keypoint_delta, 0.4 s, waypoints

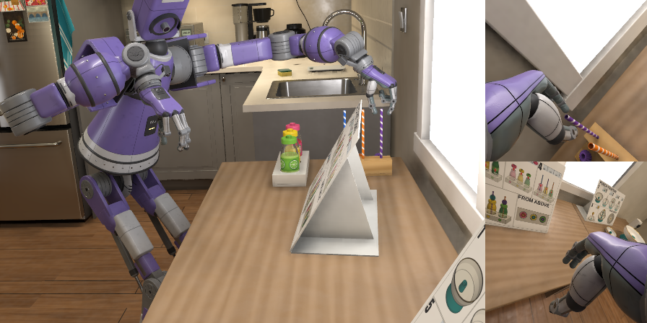R -190 322 1292, 0 100 1, 65 1 -76, 67, tips 15 6 125, 24 88 126, 7 88 125, -10 40 66. L 400 349 1637, 0 100 0, -90 0 44, 15, tips 15 -26 124, 15 -68 126, 6 -43 74, -10 -40 66. Base. Camera 548, -2 28 96, 100 6 0

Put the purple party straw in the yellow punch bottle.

R500500500497500504502500497t500499500i500500500r500500500 L499506500496500501505500497t500500500i499500500m500500500r500500500 B500500500
